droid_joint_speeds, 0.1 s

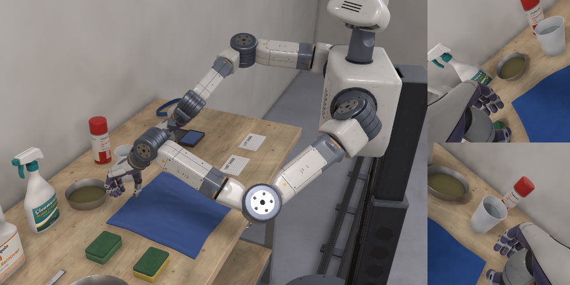R joints 94 6 -110 75 -119 73 -84, 654 11 1013, 0 0 -100, 95 -30 -1, 33, tips 15 23 125, 21 71 125, 4 71 125, -12 72 122, -28 73 110. L joints 53 35 -30 76 51 -76 -2, 694 300 1047, -1 0 -100, -95 31 1, 33, tips 15 -22 125, 21 -71 125, 4 -71 125, -12 -72 122, -28 -73 110. Torso joints 784. Base. Camera 303 1339 1849, 11 -85 -51, -99 -13 0

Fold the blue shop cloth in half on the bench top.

[-0.17, 0.04, -0.08, -0.11, -0.15, -0.14, 0.17, 0.66, 0.000, 0.000, 0.000, 0.000, 0.000, 0.000, 0.000, 0.000, 0.000, 0.000, 0.000, 0.000, 0.000, 0.000, 0.000, 0.20, -0.46, -0.16, -0.94, -0.09, 0.52, -0.49, 0.65, 0.000, 0.000, 0.000, 0.000, 0.000, 0.000, 0.000, 0.000, 0.000, 0.000, 0.000, 0.000, 0.000, 0.000, 0.000, 0.000, 0.000, 0.000, 0.00]
